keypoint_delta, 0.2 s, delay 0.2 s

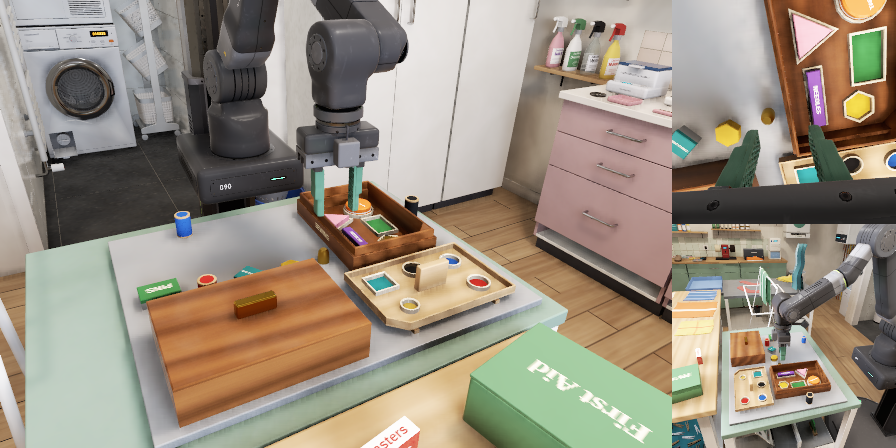R 7 328 666, 0 100 0, 93 0 36, 45. Base. Camera 435, 1 48 88, 100 -2 0

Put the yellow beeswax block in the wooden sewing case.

R441507454497500507502500489 B500500500
